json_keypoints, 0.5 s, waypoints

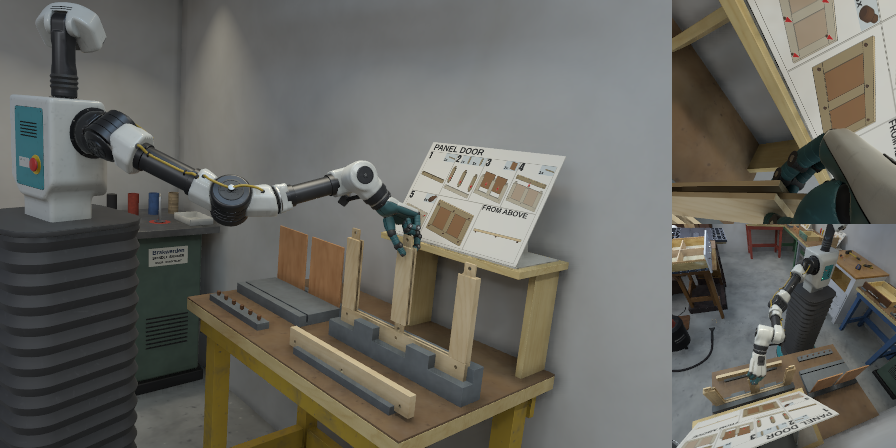R 445 -784 295, -10 -47 -88, 97 -26 3, 14, tips 15 29 125, 24 58 127, 6 59 125, -10 43 56, -22 42 51. Base. Camera -777 -1427 607, 80 57 -19, 59 -80 8
{"arm": {"points": [456.3, -727.6, 400.7, 428.2, -779.3, 294.7, 461.3, -788.2, 295.8], "thumb": [14.8, 29.3, 124.6], "index": [24.0, 58.1, 126.5], "middle": [6.2, 59.0, 125.5], "ring": [-10.5, 42.9, 55.7], "little": [-22.0, 41.9, 51.1]}, "base": [0.0, 0.0, 0.000]}

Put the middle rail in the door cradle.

{"arm": {"points": [455.8, -727.9, 388.0, 434.5, -781.3, 282.2, 453.9, -786.5, 282.8], "thumb": [17.9, 44.4, 120.5], "index": [22.0, 48.0, 123.2], "middle": [5.7, 53.5, 123.3], "ring": [-10.7, 43.2, 55.3], "little": [-21.3, 41.0, 51.9]}, "base": [0.0, 0.1, 0.000]}
